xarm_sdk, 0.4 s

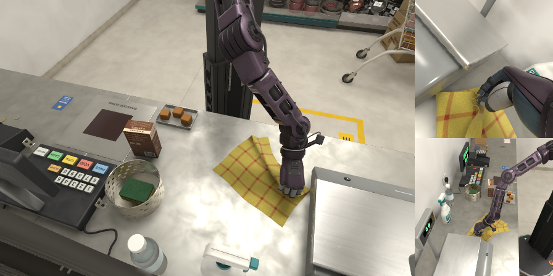R 594 -211 49, 5 3 -100, 85 -52 3, 0, tips 13 36 103, 17 47 105, 3 45 104, -10 41 102, -23 43 92. Camera 778 -568 717, -56 26 -78, 46 89 -3
arm.set_servo_cartesian([594.3, -211.4, 49.2, 178.3, -2.8, 58.7])
arm.set_gripper_position(0)
arm.move_thumb(12.9, 35.9, 102.7)
arm.move_index(17.3, 47.0, 104.8)
arm.move_middle(3.5, 45.1, 104.2)
arm.move_ring(-10.2, 41.2, 102.0)
arm.move_little(-23.4, 43.5, 91.9)

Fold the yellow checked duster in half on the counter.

arm.set_servo_cartesian([619.6, -243.4, 59.2, 177.0, -5.7, 48.6])
arm.move_thumb(13.4, 40.8, 100.6)
arm.move_index(17.7, 42.3, 103.4)
arm.move_middle(3.6, 44.4, 104.5)
arm.move_ring(-10.2, 41.1, 102.0)
arm.move_little(-23.4, 43.4, 91.9)
